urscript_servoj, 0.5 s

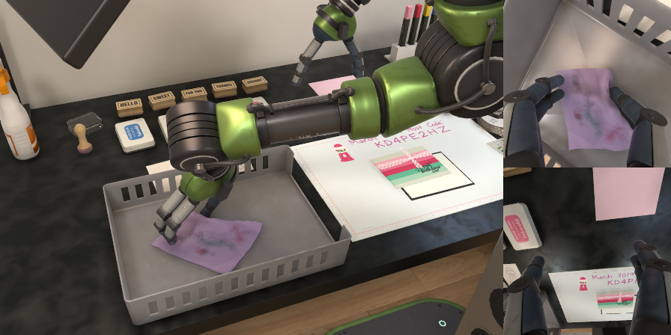R joints -30 12 80 36 -71 115, 482 87 99, 2 1 -100, -2 -100 -2, 126, tips 0 -75 146, 12 74 147, -12 74 147. L joints 75 -19 100 31 -93 35, 220 470 30, 18 32 -93, 48 -85 -20, 66, tips 0 42 146, 12 -41 147, -12 -41 146. Torso joints 706. Camera -361 566 623, 73 -26 -63, -34 -94 0
servoj([-0.5312, 0.2135, 1.3878, 0.6242, -1.2353, 2.0148]) # right
rq_move(0) # right
set_thumb([0.000, -0.075, 0.146]) # right
set_index([0.012, 0.074, 0.147]) # right
set_middle([-0.012, 0.074, 0.147]) # right
servoj([1.3030, -0.3312, 1.7529, 0.5349, -1.6179, 0.6039]) # left
rq_move(121) # left
set_thumb([0.000, 0.042, 0.146]) # left
set_index([0.012, -0.041, 0.147]) # left
set_middle([-0.012, -0.041, 0.146]) # left
set_torso([0.706])

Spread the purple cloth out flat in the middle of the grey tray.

servoj([-0.5311, 0.2144, 1.3869, 0.6242, -1.2355, 2.0149]) # right
servoj([1.2238, -0.3213, 1.7410, 0.5442, -1.5751, 0.6693]) # left
set_index([0.012, -0.041, 0.146]) # left
set_middle([-0.012, -0.042, 0.146]) # left
